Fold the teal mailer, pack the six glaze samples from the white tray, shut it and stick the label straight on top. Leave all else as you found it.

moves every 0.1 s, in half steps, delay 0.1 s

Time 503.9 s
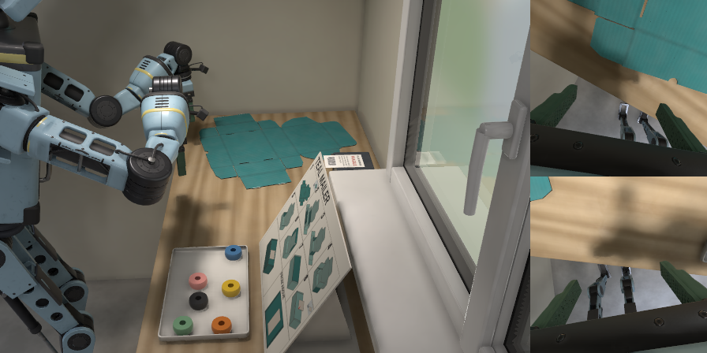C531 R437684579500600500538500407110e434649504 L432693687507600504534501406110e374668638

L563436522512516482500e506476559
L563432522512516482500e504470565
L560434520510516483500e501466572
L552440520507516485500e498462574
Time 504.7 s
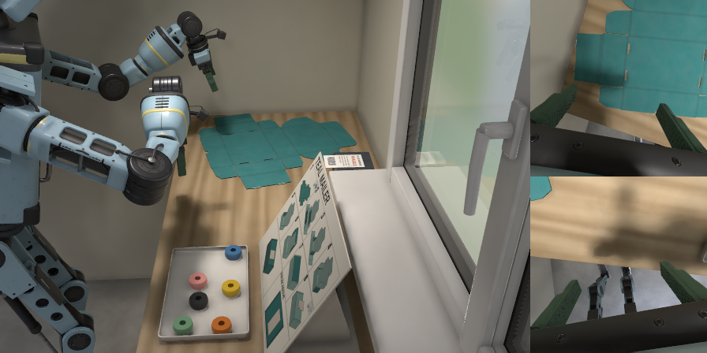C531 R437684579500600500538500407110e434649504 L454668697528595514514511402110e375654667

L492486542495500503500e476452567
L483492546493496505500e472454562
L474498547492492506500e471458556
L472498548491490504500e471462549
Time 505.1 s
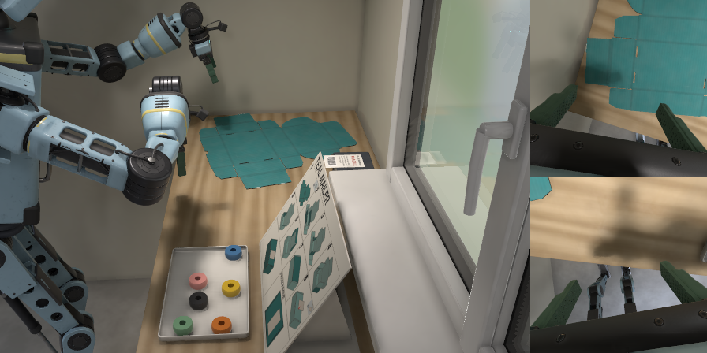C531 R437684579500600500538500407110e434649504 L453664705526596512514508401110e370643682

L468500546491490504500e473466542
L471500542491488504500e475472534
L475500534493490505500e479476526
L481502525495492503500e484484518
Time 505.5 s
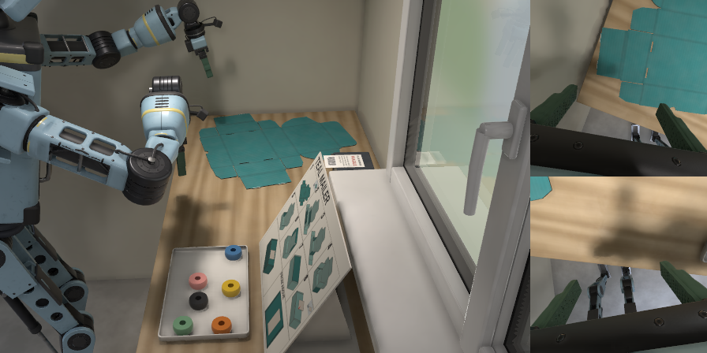C531 R437683579500600500538500407110e434649504 L447664715522597507521502402110e365636691

L487498516496494501500e489490512
L493498507
hold
hold
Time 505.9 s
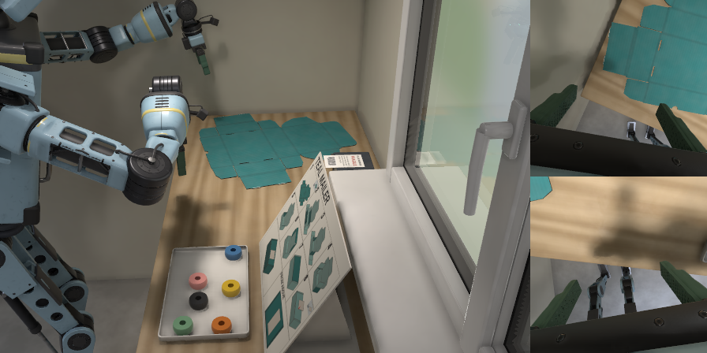C531 R437683579500600500538500407110e434649504 L444664719521598505526500403110e362633694

hold
hold
R498500501
R493504505502502503500
R487506509503506508500
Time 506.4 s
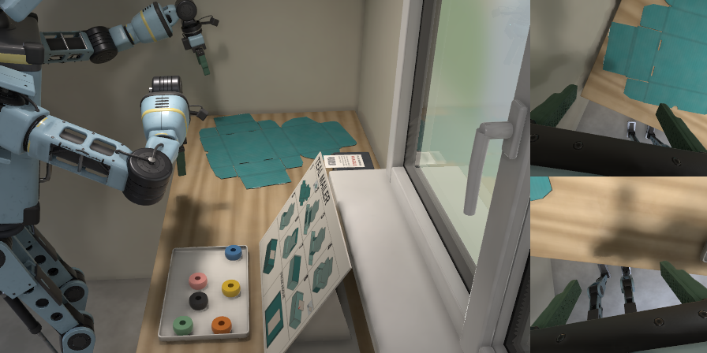C531 R436684579500600500537500407110e434649504 L444664719521598505526500403110e362634694

R479508512506508513500e497504499
R472510516509512516500e498502497
R467512520508516519500e496506498
R460514523509518523500e494512502
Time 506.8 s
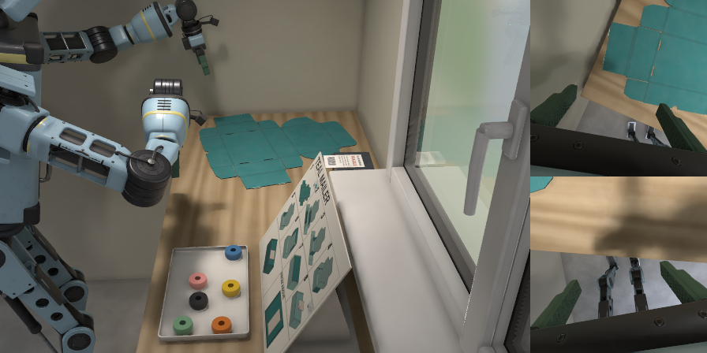C531 R431686582490599505530508405110e434650504 L444664719521598505526500403110e362633694

R453512527510520529500e493514500
R447510532509524535500e493516500
R443504537510530539500e491518501
R437500538509534545500e490520500
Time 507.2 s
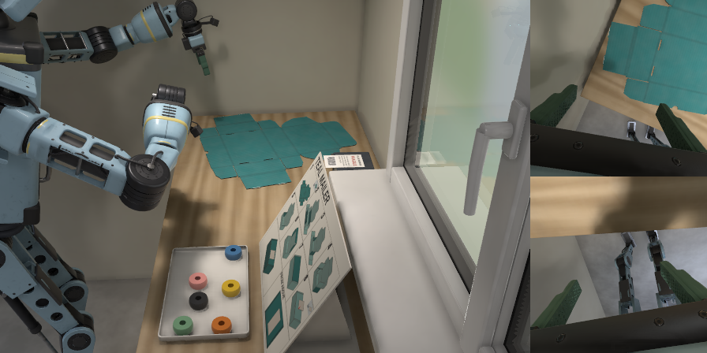C531 R421688588469594515510519402110e432653505 L444665719521598505526500403110e362633694

R434494542505536550500e488520501
R434488545501540555500e487522502
R438480547500544560500e486524500
R442474549496548566500e485526496
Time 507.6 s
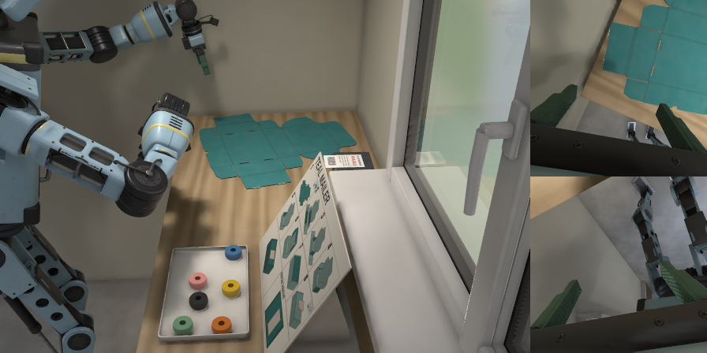C531 R407686598443576531474519405110e430657505 L444664719521598505526500403110e362633694

R448464552491550572500e484526499 L500500500
R460456554487550577500e483526500
R475452559483552585500e480526499
R492448563479552590500e479526502
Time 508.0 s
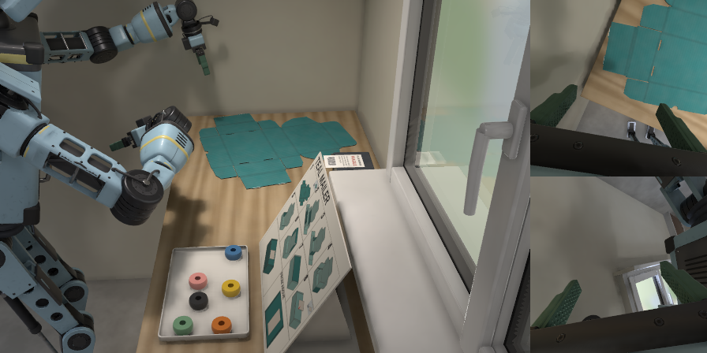C531 R397678609425542552439486422110e427662505 L444664719521598505526500403110e362634694

R514446570479552590500e482524505
R534446574478552585500e487520509
R551446574481548578500e491512516
R565442577485546571500e499504523
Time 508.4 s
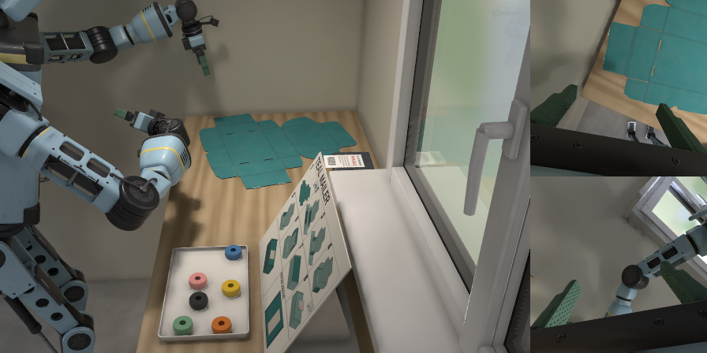C531 R401666625435505576441434454110e423667507 L444665719521598505526500403110e362634694

R575440577489546566500e503498529
R582438575492544563500e506494534
R591434569495542564500e510488536
R594436564495540567500e510484539
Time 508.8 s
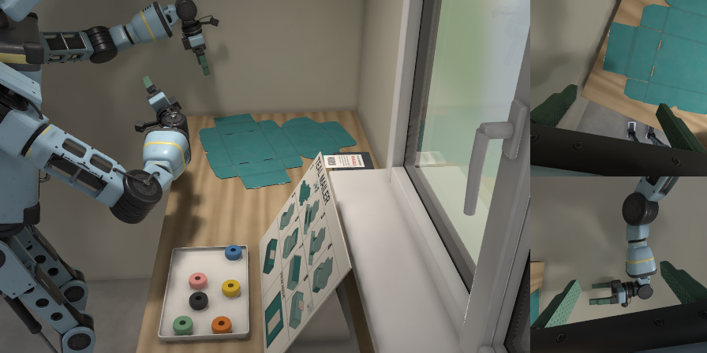C531 R417653641465486593470408475110e424667513 L444664719521598505526500403110e362633694

R594442557496540568500e511482541
R594448549497540567500
R591460542499538569500
R587466535501536569500
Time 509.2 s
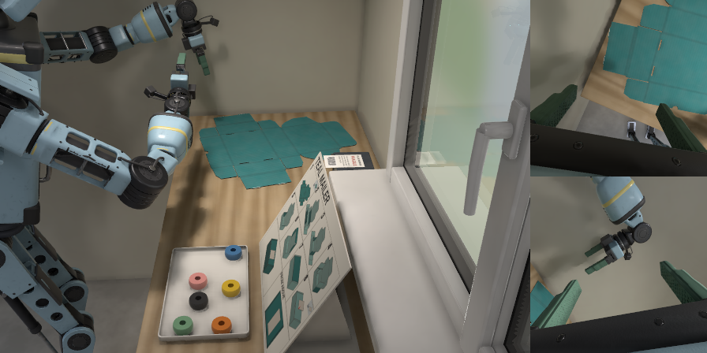C531 R438642653502481598515403481110e427663522 L444665719521598505526500403110e362633694

R582478528501536569500e507478542
R575486521501536569500e508474540
R568492514502536567500e508472540
R559502508502536564500e505472540
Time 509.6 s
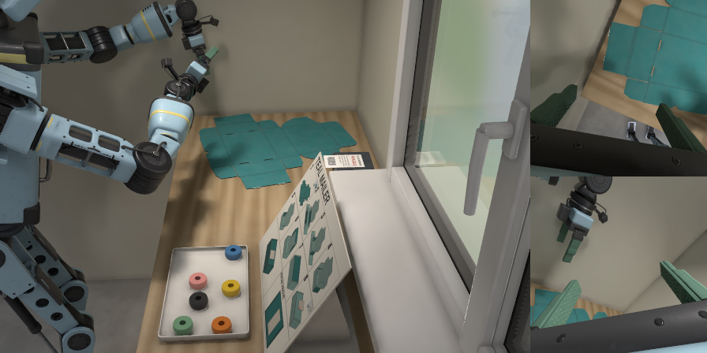C531 R455638658536490593556423470110e428658530 L444664719521598505526500403110e362633694

R549508505502538564500e503472539
R540514499501538562500e503472539
R534522494502536559500e503472537
R533528485500538556500e503472532
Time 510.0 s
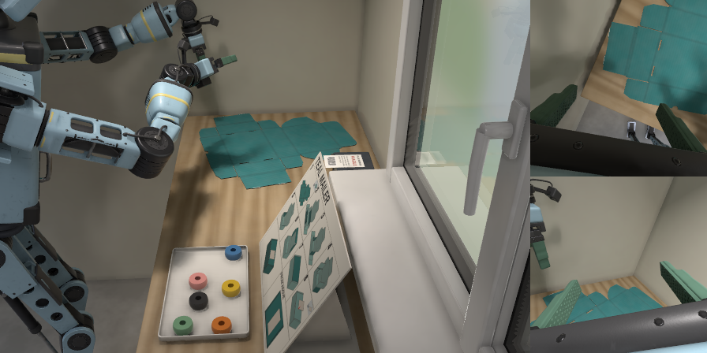C531 R466641659560512579575456451110e429652539 L444665719521598505526500403110e362633694

R532534476497540556500e503470529
R531544464491540554500e506470523
R532550451488540554500e506470515
R529550444486540553500e507470510
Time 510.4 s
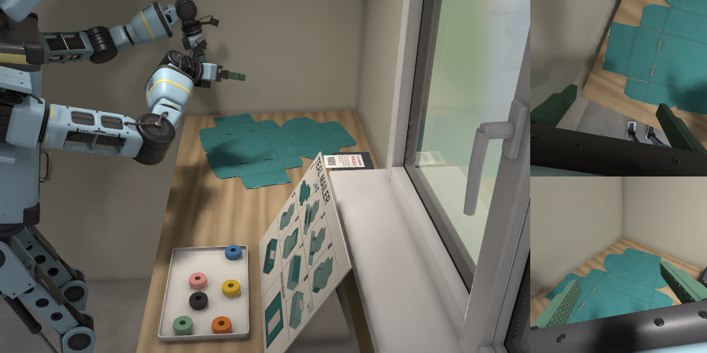C531 R473649652569541559569484430110e430647545 L444665719521598505526500403110e362634694

R523548438483536550500e507470507
R514546439483532546500e509474503
R508536441483528543500e508474502
R500530444484524540500e507478500
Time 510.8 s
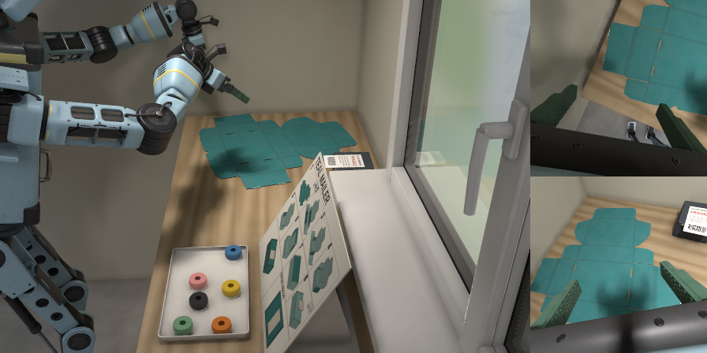C531 R477660639561571535552498415110e431640546 L444664719521598505526500403110e362633694

R497520449486522536500e507478500
R490518454488520535500e506480501
R488512457488518532500e504482499
R486506461488514528500e504482499
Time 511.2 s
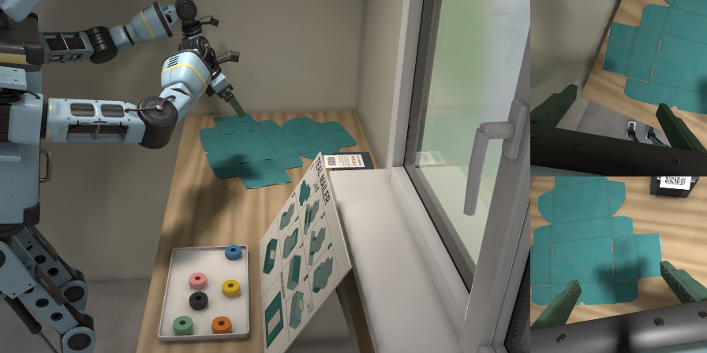C531 R476664629543588519538502407110e433636546 L444664719521598505526500403110e362634694

R485506467490512524500e503486501
R486502473493510522500e503488501
R489498476494510519500e503488501
R488502479492508517500e503492501
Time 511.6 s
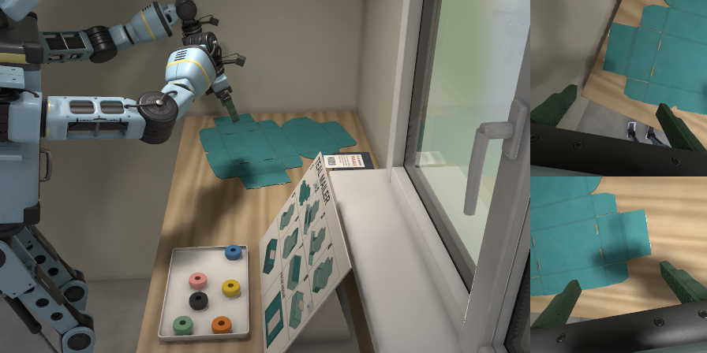C531 R472665622528595510529501404110e434633545 L444664719521598505526500403110e362633694

R490498485493504512500e503492501
R493498490496504508500
R498498494
R499500498499500503500
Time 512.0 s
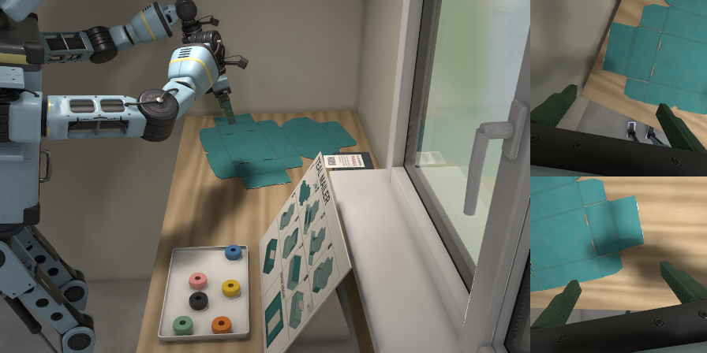C531 R471665619521598505525500403110e434631546 L444664719521598505526500403110e362634694

hold
hold
R500506500 L500506500
R500524500499500503500e500538507 L500526500499500503500e506528498
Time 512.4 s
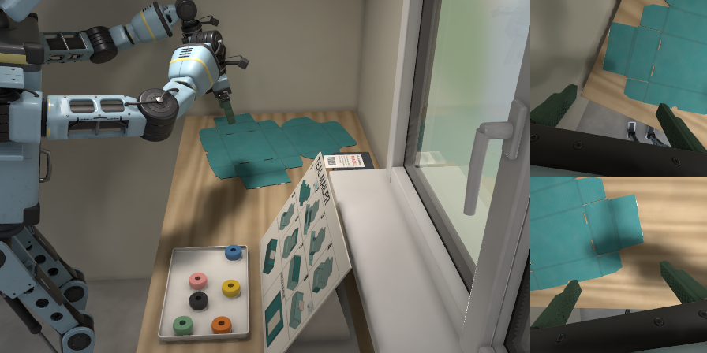C531 R471665619520598505525500403110e434631546 L444664719521598505526500403110e362634694

R499548498e503578512 L500550500e511562502
R497564499e505600514 L500564500498500504500e512584507
R501552502500500500500e504594517 L501550502e510580508
R501538502e504580517 L500538500502500499500e507572507
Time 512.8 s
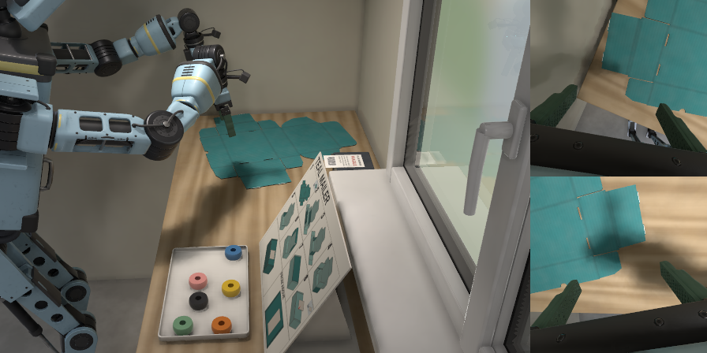C531 R470676619518598505525500403110e435646547 L444676719518598504526499403110e364645694

R500532500501500497500e503572515 L499532498e507566507
R500524500e503564515 L500522500501500497500e509558506
R500514500501500497500e510548510 L503512501501500497500e512550504
R500500500e512520504 L501498502e511528502
